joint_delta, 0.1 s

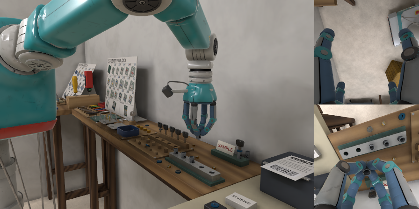R joints 73 111 -87 115 101 -70 7, 327 -525 108, -1 0 -100, 98 18 -1, 8, tips 0 -10 122, 11 0 122, 0 11 123, -10 0 123. L joints 70 126 -63 123 -64 87 -49, 268 502 238, 0 0 -100, 42 -91 0, 126, tips 0 73 123, 73 0 123, 0 -73 123, -73 0 123. Torso joints 403. Base. Camera -240 -864 294, 75 64 -18, 65 -76 0

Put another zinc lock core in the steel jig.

R457503471489483558504492t500506497i491499495m500491495r509499496 L500499500499499500501500t500500500i500500499 B500500500
